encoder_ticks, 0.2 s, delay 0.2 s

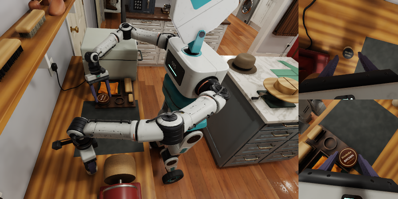R joints 92 39 -104 81 -67 71 -74, 504 -155 64, -12 32 -94, 94 35 0, 81. L joints 100 27 -116 56 109 -78 37, 607 263 88, 0 0 -100, 23 -97 0, 80. Torso joints 399. Base. Camera 529 623 830, -29 -65 -71, -95 30 11
3099,2487,865,2974,1290,2861,1211,81,3183,2360,733,2685,3292,1162,2475,80,399,0,0,2048

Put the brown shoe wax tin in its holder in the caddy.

3091,2487,864,2973,1286,2854,1209,70,3183,2360,733,2684,3292,1162,2474,80,399,0,0,2048
